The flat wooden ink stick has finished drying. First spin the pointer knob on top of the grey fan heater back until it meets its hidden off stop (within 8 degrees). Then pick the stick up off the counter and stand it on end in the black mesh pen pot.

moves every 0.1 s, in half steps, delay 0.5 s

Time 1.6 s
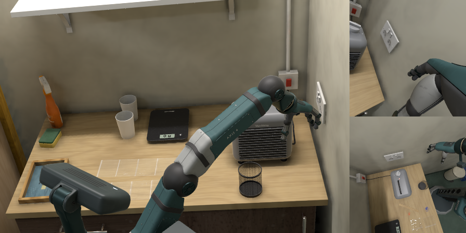C535 R569758588500600500588500548096t515488623i521606624m504606625e477749533

hold
R500496500e500496500
R500484500e500484500
R500468500e500468500
R500452500e505462503
R500444500e510464505
R500450500e507462504
R500456500e502460501
R500458500e498456499
R500458500e500456500
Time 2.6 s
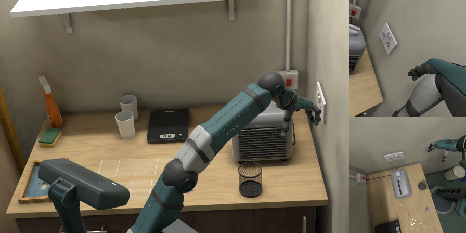C535 R569753588500600500588500548096t515488623i521606624m504606625e477746533

R500458500e498456499
R500460500e498454499
R500468500e488448495
R500484500e490464495
hold
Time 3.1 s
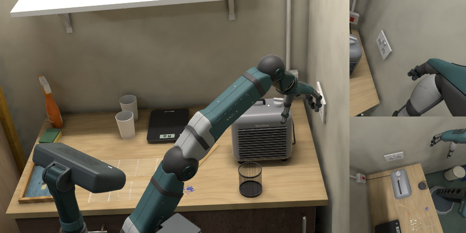C535 R569741588500600500588500548096t515488623i521606624m504606625e479735534

hold
hold
hold
R499502509500498500500
R501508523501496498500t500504501i500495501m500495500
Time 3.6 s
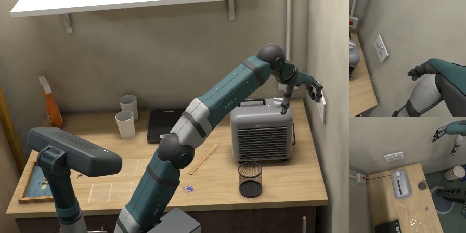C535 R569733588500600500588500548096t515488623i521606624m504606625e477723533

R503516543503494495500
R502524560504492493500t500509501i500491501m500490500
R499532580505488490500i500495500m500489500
R493536594507486488500t500510500i500490500m500488500
R488538602509484487500t500511500i500489500m500489500
R481538602509484489500t500511500i500489500m500491500
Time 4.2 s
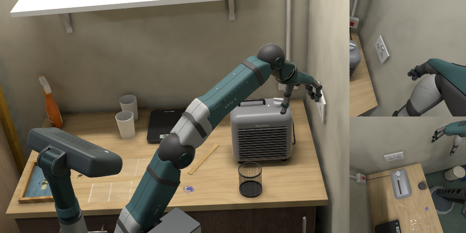C535 R569734590501600500587499549096t515489623i521604625m504605625e477724534

R478538605509486489500t500512500i500489500m500488500
R476538606511486488500t500511500i500489500m500488500
R474540604511486488500t500510500i500488500m500488500
R472538599511486488500t500509500i500488500m500488500
R473534588510488491500t500510500i500487500m500488500
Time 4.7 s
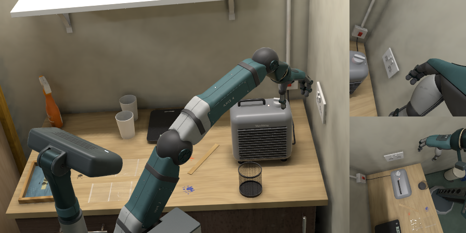C535 R568742611509599506580489558071t515503625i521589626m504588625e476725539

R476528572508490493500t500510500i500494500m500495500
R484518551505492494500t500505500
R490510530503496497500t500506498i500493498m500496499
R494504514t500504500i500497500m500497500
R497500505502500499500t500506499i500496499m500498499
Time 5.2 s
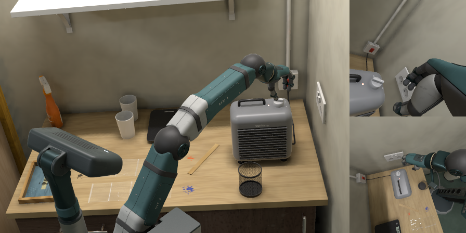C535 R562752637517597516570477567037t515519625i521571626m504570625e473728547

Rt501512497i500493498m500497499
Rt500501500i500499500m500499500
R498500501t501500500i500501500m500499500
Rt514503500i500511503m500505502
Rt537521491i503544499m499528506
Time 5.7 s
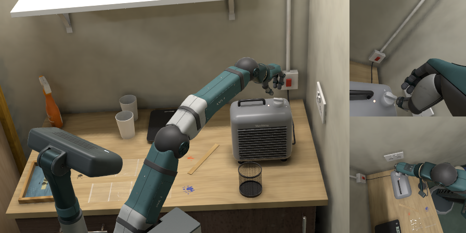C535 R559757649519596521566471570016t515530624i521561625m504562625e473730551

Rt546538477i504564488m499559500
Rt533549463i504564475m500578480
Rt503551458i503542474
Rt489535470
Rt491516486i500505496m501510491
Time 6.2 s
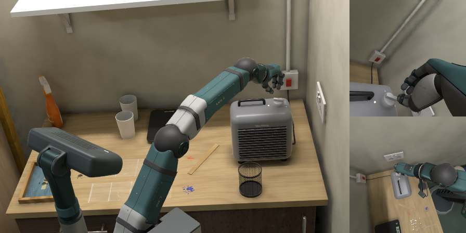C535 R558757649520596522565471570011t519536623i521561625m504561625e473730551

Rt496501501i497493508m500498502
Rt499486510i491462525m499460518
Rt491471514i491430527m500412505
Rt479460508i495424514m502408467
Rt468455496i499450502m503443449
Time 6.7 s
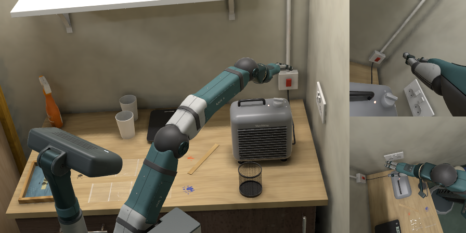C535 R559757649520596522565471570029t562600577i526640601m504646610e473730551

Rt476468496i502471495m502482464
Rt487484495i501489497
Rm500499496
R502502499t499498499
R506508500t497497499i500498499m500500499
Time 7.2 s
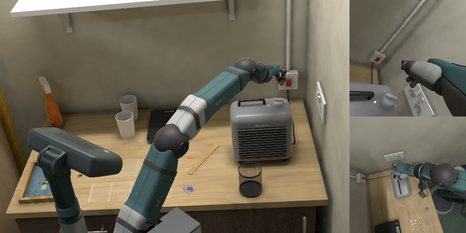C535 R559757649520596522565471570000t547577588i516576629m504562611e473730551

R515518500
R525534499500502500500t498499499i500498499
R530548497500504500500i500499500
R524548497
R512540498
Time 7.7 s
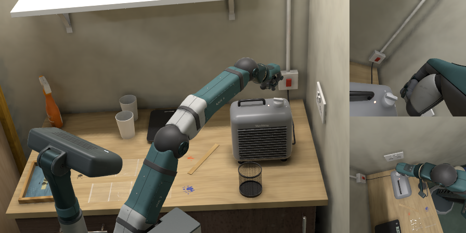C535 R559757649520596522565471570000t524547581i518548624m506544574e473730551

R504532501i500501500
R504526505i500502501
R507514508i500501500
R509504510
R511500509i499501500
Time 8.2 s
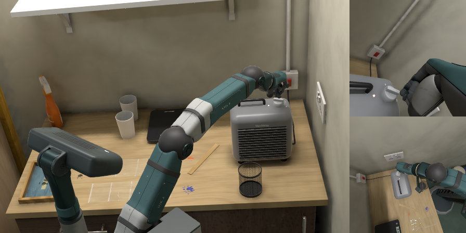C535 R564766649520596521567471568000t521544581i518546624m506544574e476733552

R511500509i499504502
R510500512i499505502
R507500515
R503500516i500499500
R502500514500498500500
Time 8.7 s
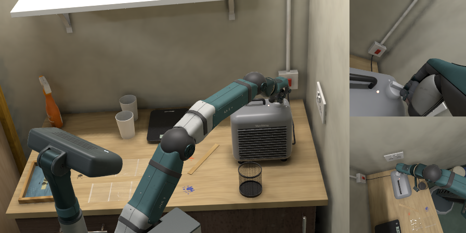C535 R566771651520596521567471568000t521544581i518545623m506544574e477735554

R498500515
R496500514
R493500511500498500500
R492500507
hold
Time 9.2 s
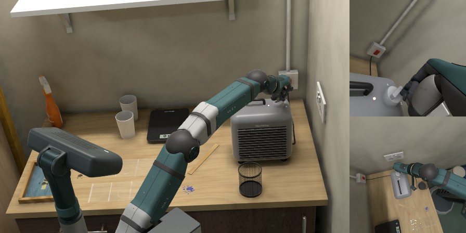C535 R568771654520596521567471569000t521544581i517547624m506544574e480740557

hold
hold
R504490501
R507478502
R499460502
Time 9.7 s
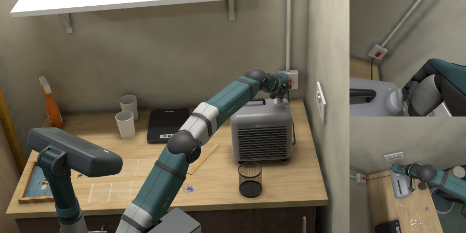C535 R567771657520596521566471570000t521544581i517548625m506544574e481742559

R480448504498496499500
R446456508493488498500
R414472514489484499500
R398482517487480500500
R395484518487478500500
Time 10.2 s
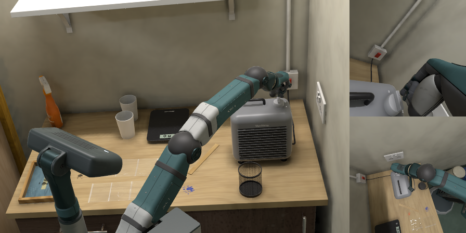C535 R567769657520596521566471570000t521544581i517548625m506544574e481743560

R395488520487478500500
R393492520487478500500
R393504520487476500500
R395518520487476500500
R403538519487478500500
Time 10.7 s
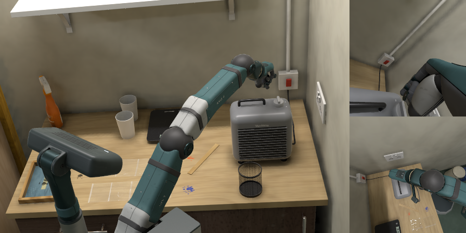C535 R552760659519597517557475578000t521544581i517548625m506544574e474737559

R413558516489480499500
R427576514491484499500
R443588511494486500500
R457594509496490499500
R464600507496492499500
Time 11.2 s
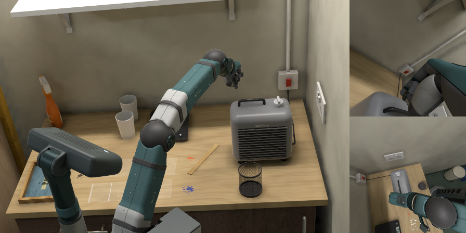C535 R525760663518598510539484590000t521544581i517548625m506544574e462728556

R470602505496494499500
R475600506498494501500
R476590505498494501500
R480576502
R486552502500496500500
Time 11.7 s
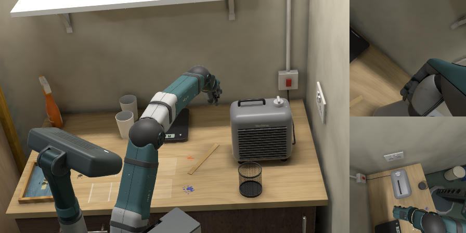C535 R508780666518598505526490596000t521544581i517548625m506544574e456725555

R492532500
R496514499
R498504501
R498500501498500501500
hold
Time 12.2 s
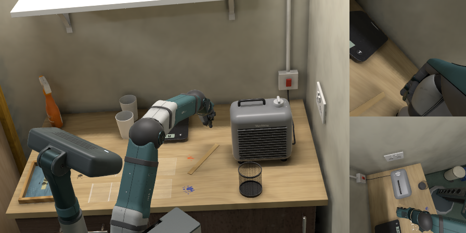C535 R501805667518598503521493598000t521544581i517548625m506544574e456727559

R500500500500500500500
hold
R500498500
hold
hold
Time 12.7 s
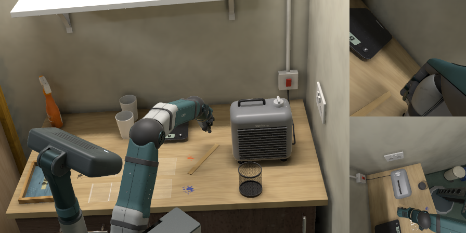C535 R500809667518598504520493598000t521544581i517548625m506544574e456728560

R504508505501500498500
R509518514503498497500
R517532528506498494500
R526546538510498493500
R530558543512498490500
R529564541510498491500
R519560528506498494500
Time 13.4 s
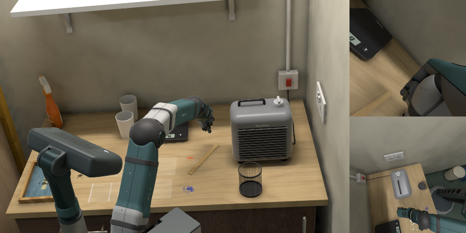C535 R500809667519598504520493598000t521544581i517548625m506544574e456729560

R508550512
R497536497
R490528486502500499500
R482516476502498499500
R475506466
